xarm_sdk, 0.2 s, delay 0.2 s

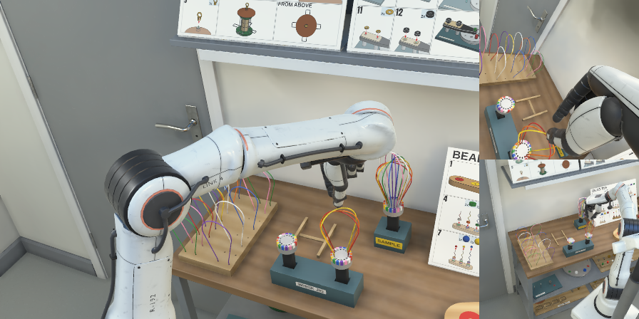R 510 -304 282, 4 2 -100, 94 34 5, 2, tips 21 49 177, 22 84 179, 9 62 105, -14 57 93, -31 55 84. Base. Camera -477 -362 1098, 79 21 -57, 15 -98 -14
arm.set_servo_cartesian([509.8, -304.5, 281.6, 177.2, -0.4, 109.7])
arm.set_gripper_position(13)
arm.move_thumb(21.1, 49.3, 176.7)
arm.move_index(22.5, 83.6, 178.6)
arm.move_middle(8.9, 61.9, 104.9)
arm.move_ring(-13.6, 57.3, 93.1)
arm.move_little(-30.5, 55.4, 84.4)
base.move(0.0, 0.0, 0.0)

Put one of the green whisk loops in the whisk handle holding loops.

arm.set_servo_cartesian([588.8, -243.9, 279.7, 178.0, -0.5, 97.5])
arm.move_thumb(21.1, 49.5, 176.7)
arm.move_index(22.3, 83.6, 178.6)
arm.move_middle(8.9, 61.9, 105.0)
arm.move_ring(-13.7, 57.4, 93.2)
arm.move_little(-30.1, 55.8, 84.1)
base.move(0.3, 0.2, 0.0)
